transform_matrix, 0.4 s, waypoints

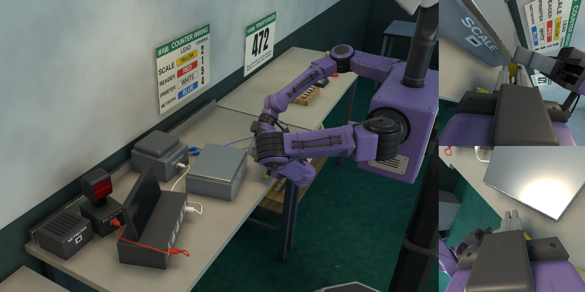R 531 87 127, 12 63 -77, 76 -56 -33, 3. L 506 70 103, 94 -30 -17, -1 -53 85, 16. Base. Camera -75 1326 992, 44 -73 -52, -85 -52 1
right matrix: 0.638 0.761 0.120 0.531 0.546 -0.557 0.626 0.087 0.544 -0.334 -0.770 0.127; gripper: 0.003
left matrix: 0.346 -0.009 0.938 0.506 0.796 -0.526 -0.299 0.070 0.496 0.850 -0.175 0.103; gripper: 0.016
base: 0.000 0.000 0.000

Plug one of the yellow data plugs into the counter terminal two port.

right matrix: 0.638 0.761 0.120 0.531 0.547 -0.557 0.625 0.087 0.543 -0.333 -0.771 0.127; gripper: 0.020
left matrix: 0.345 -0.011 0.939 0.506 0.796 -0.527 -0.299 0.070 0.497 0.850 -0.173 0.104; gripper: 0.000
